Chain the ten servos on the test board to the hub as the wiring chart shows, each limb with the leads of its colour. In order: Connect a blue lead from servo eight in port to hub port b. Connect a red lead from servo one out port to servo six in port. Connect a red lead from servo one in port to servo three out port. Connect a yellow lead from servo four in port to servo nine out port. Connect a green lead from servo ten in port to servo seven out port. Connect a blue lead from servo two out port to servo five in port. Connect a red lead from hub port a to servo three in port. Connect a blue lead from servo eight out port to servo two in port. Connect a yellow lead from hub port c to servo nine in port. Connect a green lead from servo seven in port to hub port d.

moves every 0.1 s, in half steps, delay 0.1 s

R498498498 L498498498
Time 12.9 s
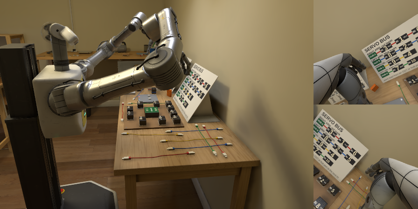C520 R523554508500600500596500528104t509490633i525612635m507613635r489613631e507532419 L501546623500600500404500472104t509510633i525388635m506387635r489387631e411546647

R498496498 L498494498
R498486498e502490500 L498486498e504490499
R498474498e502478500 L498472498e504476499
R498460498e502464500 L499460496e504464499
R499452496e500458502 L497450496e506458499
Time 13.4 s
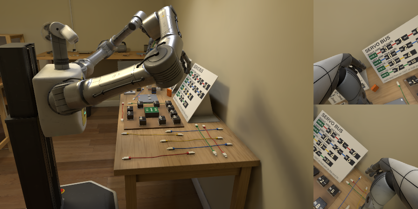C520 R523551508500600500596500528104t509490633i525612635m507613635r489613631e507530419 L501544623500600499404500472104t509510633i525388635m506387635r489387631e411544647

R499444496e500454502 L498444498e510454497
R498448498e500456502 L498446498e508456497
R498456498e502460502 L498454498e506460499
R498458498e502462500 L498458498e504460501
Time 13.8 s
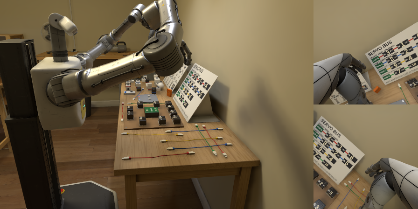C520 R523541508500600500596500528104t509490633i525612635m507613635r489613631e507520419 L501533623500600499404500472104t509510633i525388635m506387635r489387631e411535646

R498456498e502460500 L498456498e504460501
R498454498e502458502 L498454498e506458499
R496454497e502458502 L498452498e506458499
R498454498e502458500 L498454498e504458499
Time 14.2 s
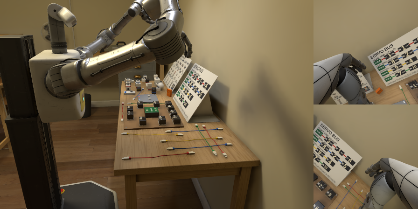C520 R523532508500600500596500528104t509490633i525612635m507613635r489613631e507511419 L501525623500600499404500472104t509510633i525388635m506387635r489387631e411526646

R498456498e502458500 L499454496e504458499
R498456498e502460500 L497454496e504458501
R498454498e502460500 L496454497e504456499
R498456498e502460500 L498456498e504460499
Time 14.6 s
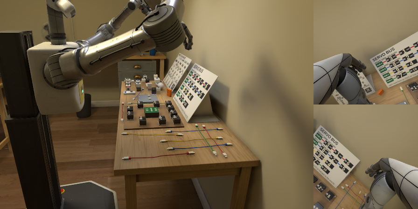C520 R523523508500600500596500528104t509490633i525612635m507613635r489613631e507502419 L501515623500600500404500472104t509510633i525388635m506387635r489387631e411517646

R498456498e502460500 L498456498e506460499
R499456496e502460500 L499454496e506458499
R499458496e502460500 L498456498e504458501
R497466496e502464498 L498464498e500460502
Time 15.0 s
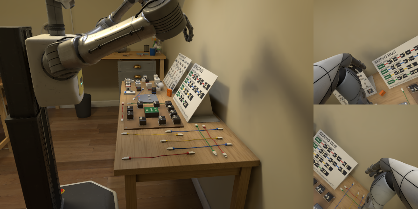C520 R523514508500600500596500528104t509490633i525612635m507613635r489613631e507493419 L501507623500600499404500472104t509510633i525388635m506387635r489387631e411508646

R496478497e502476498 L498478498e500474502
R498490498
hold
hold
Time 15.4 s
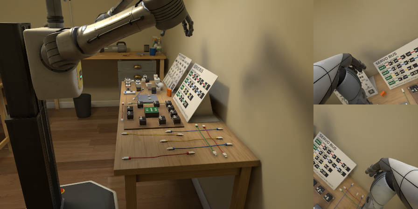C520 R523510508500600500596500528104t509490633i525612635m507613635r489613631e507488419 L501502623500600500404500472104t509510633i525388635m506387635r489387631e410502647

hold
L497494496
B500501500
B497507498
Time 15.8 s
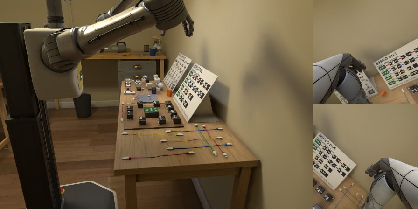C520 R523510508500600500596500528104t509490633i525612635m507613635r489613631e507488419 L501502623500600500404500472104t509510633i525388635m506387635r489387631e410502647

L498498498 B494517495
B490529492
B486539489
B482548487
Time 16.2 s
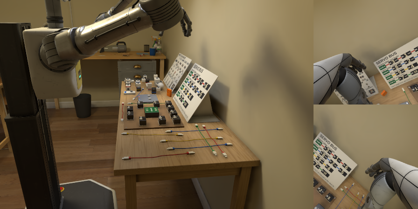C520 R519510511500600500596500526104t509490633i525612635m507613635r489613631e499488425 L499502627500600500404500473104t509510633i525388635m506387635r489387631e407502655

B480555485
B479561483
B477565482
B476567482
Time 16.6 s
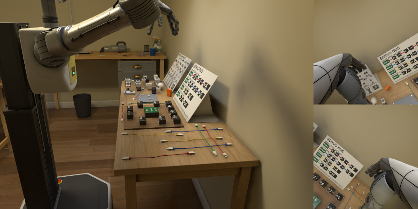C520 R506509524500600500597500523104t509490633i525612635m507613635r489613631e486488436 L491502640500600500403500477104t509510633i525388635m506387635r489387631e402502669

B477565482
B478563482
B479559484
B481553486
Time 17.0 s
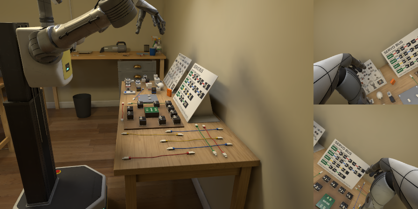C520 R491509542500600500598500518104t509490633i525612635m507613635r489613631e466488455 L482502658500600499402500482104t509510633i525388635m506387635r489387631e394502691

B484545488
B488535490
B491524493
B495513496
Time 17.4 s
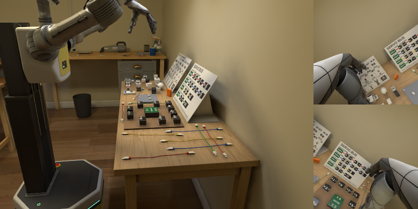C520 R481509555500600499599500514104t509490633i525612635m507613635r489613631e452488469 L476502672500600499401500486104t509510633i525388635m506387635r489387631e390502709

hold
hold
hold
hold
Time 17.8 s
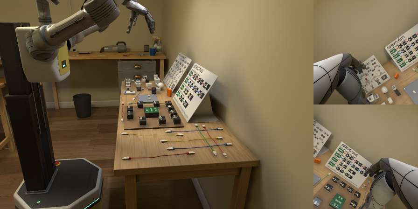C520 R480510555500600500599500513104t509490633i525612635m507613635r489613631e451488470 L476502672500600500401500486104t509510633i525388635m506387635r489387631e390502709

hold
hold
hold
hold
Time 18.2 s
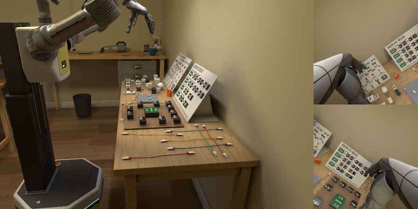C520 R480509556500600500599500513104t509490633i525612635m507613635r489613631e451488470 L476502673500600499401500486104t509510633i525388635m506387635r489387631e389502710

hold
Ri498500500m499491500r500498500
Ri496500500m498468493r499474500
Ri493500500m499444471r499442481
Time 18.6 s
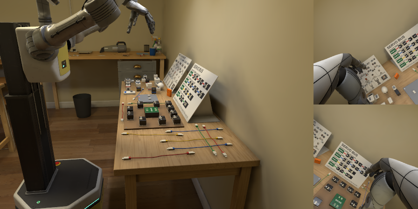C520 R480510556500600500599500513104t509490633i524612635m506610635r489612631e451488470 L476502673500600500401500486104t509510633i525388635m506387635r489387631e389502710

Ri494500500m501451453r500439454
Rm504473457r501464445
Rr501490463
Rm500498492
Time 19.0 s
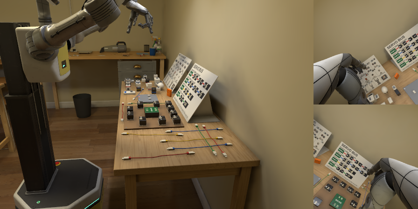C520 R480510556500600500599500513074t509490633i517612634m507549589r488544587e451488470 L476502673500600500401500486104t509510633i525388635m506387635r489387631e389502710

Rm500499497r501500496
hold
Li498500500m499509500r500503500
Li496500500m499532493r499526500
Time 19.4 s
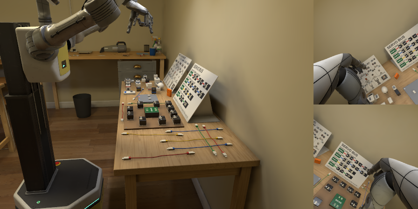C520 R480510556500600500599500513073t509490633i517612634m507547580r489543572e451488470 L476502673500600500401500486104t509510633i525388635m506388635r489387631e389502710

Li493500500m499556471r499558481
Li494500500m501549453r500561454
Lm503527457r501536445
Lm502508477r501510464
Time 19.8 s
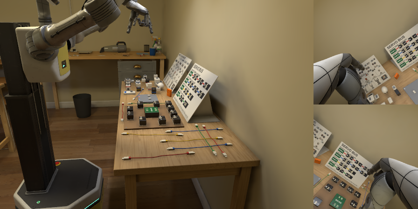C520 R480510556500600500599500513073t509490633i517612634m507547580r489543572e451488470 L476502673500600500401500486075t509510633i517388635m506449595r488454597e389502710

Lm500502492r501501486
Lm500501497r501500496
hold
R496500499502500500500
R491506507507500505500
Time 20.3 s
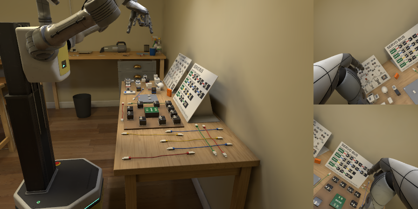C520 R480510556500600500599500513073t509490633i517612634m507547580r489543572e451488470 L476502673500600500401500486073t509510633i517388634m507453580r489457572e389502710

R486514518515500512500e506514501
R478522529524502519500e506520497
R468528542533504526500e509530493
R457532553541508538500e513542496
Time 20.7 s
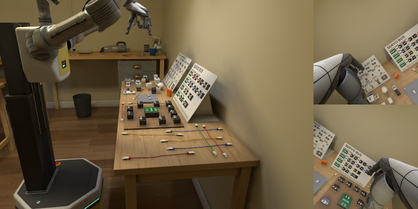C520 R476513561490599512599508513073t509490633i517612634m507547580r489543572e452491470 L476502673500600499401500486073t509510633i517388634m507453580r489457572e389502710

R448528562550512549500e515550496
R439520567556518562500e513558490
R435508568561526575500e512562487
R435490568565532589500e510572485
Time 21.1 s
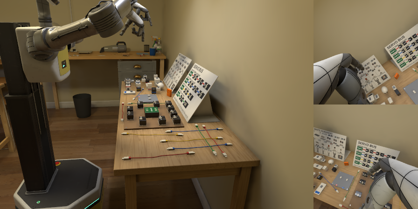C520 R466517574465584541593534511073t509490633i517612634m507547580r489543572e454498469 L476502673500600499401500486073t509510633i517388634m507453580r489457572e389502710

R445468563565540605500e510584485
R465448554563546623500e506590483
R495434540561552639500e500592482
R529426522555554652500e497600479
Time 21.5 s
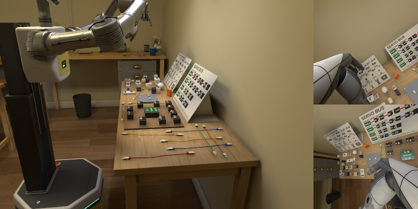C520 R454507590445511583544588518074t509490633i517612634m507547580r489543572e456516465 L476502673500600499401500486073t509510633i517388634m507453580r489457572e389502710

R562420504551554662500e492596481
R587422485551550666500e487588478
R599428469549544662500e484576480
R603448453548538656500e483568480
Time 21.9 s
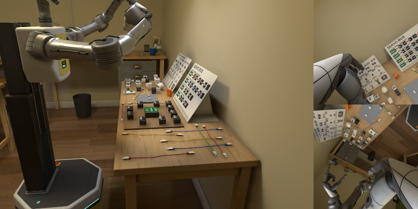C520 R468491592498452587464582544074t509490633i517612634m507547580r489543572e454528462 L476502673500600499401500486073t509510633i517388634m507453580r489457572e389502710

R606472443547534653500
R607506435547532653500
R599538434547528651500
R587570435545528649500
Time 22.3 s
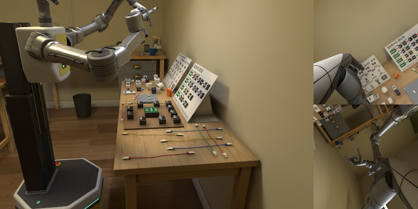C520 R493485581569467564431497573074t509490633i517612634m507547580r489543572e450538456 L476502673500600499401500486073t509510633i517388634m507453580r489457572e389502710

R569596436542528645500
R548616440538530638500
R527628445537532630500
R509634447532534623500
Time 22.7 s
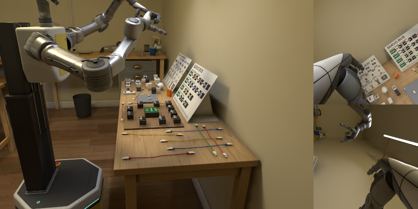C520 R509506568580534549488429569074t509490633i517612634m507547580r489543572e446546452 L476502673500600499401500486073t509510633i517388634m507453580r489457572e389502710

R492636451526536612500
R478632451519538603500
R468628451514538595500
R462616451509538586500
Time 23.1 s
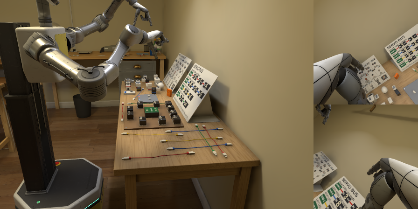C520 R506539557539580545568442545074t509490633i517612634m507547580r489543572e440555448 L476502673500600499401500486073t509510633i517388634m507453580r489457572e389502710

R460604454504536575500
R461588459502532563500e487516494
R464572463499528550500e488518496
R468556470497522540500e492514499
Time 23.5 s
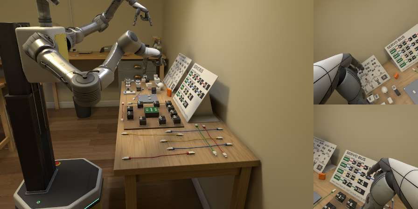C520 R498560548507590544596481523074t509490633i517612634m507547580r489543572e436559446 L476502673500600500401500486073t509510633i517388634m507453580r489457572e389502710

R473540478496516530500
R482524486498510518500
R491510493497504508500
hold
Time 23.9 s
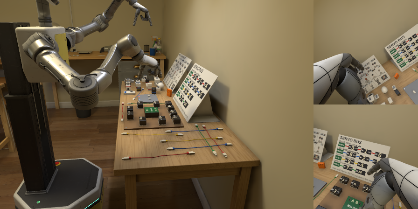C520 R493568544495590543599499513074t509490633i517612634m507547580r489543572e435560445 L476502673500600500401500486073t509510633i517388634m507453580r489457572e389502710

hold
R498498498500500500500
Lt500497501i499503501
L497504494t500499500i499501500
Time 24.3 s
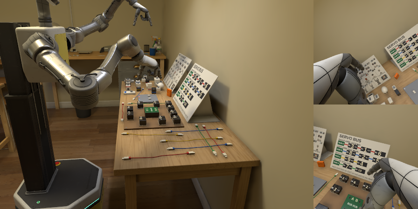C520 R493568544495591542599500513074t509490633i517612634m507547580r489543572e435560445 L476502673500600500401500486073t509510633i517388634m507453580r489457572e389502710

R498498500 L498512488498500500500t500498500i499504501
L501528476494500499500t500498500i500504501
L503544462490500499500
L504560450488500498500t501496500i501505500
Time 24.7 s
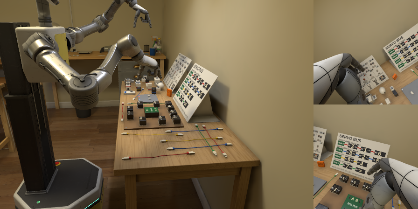C520 R493568544495591542599500513074t509490633i517612634m507547580r489543572e435560445 L476506669500600497401500486068t509507634i516393635m507453580r489457572e389503710

L504572440486500498500t501494500
L504578436484500498500i500503500
L506578436484502498500t501495500i500505500
L507580434484502498500t501494500
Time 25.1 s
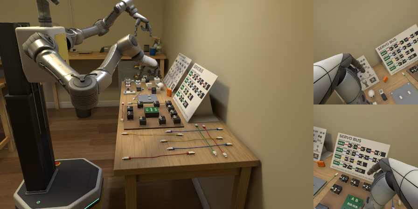C520 R493568544495591542599500513074t509490633i517612634m507547580r489543572e435560445 L478521657502599487401500486059t510501634i516398636m507453580r489457572e390510711

L507580434484500498500t501494500i500504500
L507580434484500498500t501493498i499505499
L507582434484500498500t501494497i499508495
L504580436484500496500t502493494i500510492
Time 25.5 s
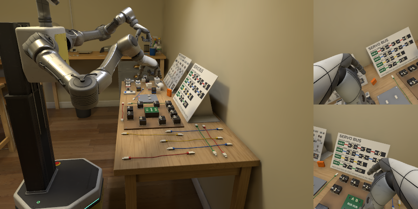C520 R493568544495591542599500513074t509490633i517612634m507547580r489543572e435560445 L480538643503597477401500487046t512492633i516406635m507453580r489457572e393520711

L504580436484500496500t501494494i500509490
L505580434484500498500t502493493i501509493
L507580434484502498500t502492495i501504497
L506574440486502498500t502491496i501504499
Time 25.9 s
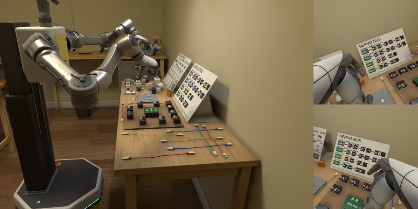C520 R493568544495591542599500513074t509490633i517612634m507547580r489543572e435560445 L481554630504594466401500487031t514483624i517419624m507453580r489457572e397533708

L505566448486500498500t501492499i500505500
L501548462490500499500i500505500
L499532474494500497500t500499501i500502500
L500514486t499499499i501508497m500500498r500500498
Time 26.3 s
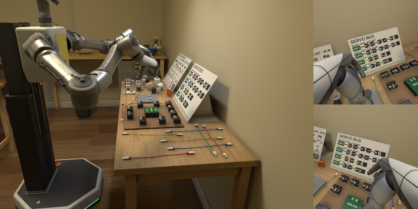C520 R493568544495591542599500513074t509490633i517612634m507547580r489543572e435560445 L482566620505591459401499488019t516474623i517424624m507453580r489457572e401546705

Li500502500m500499500r500500499
L498500498498500500500t500495499i500503500
Lt501486497i501509497m500500498r500499498
L498498500t500499500i500499500m500500501r500500501
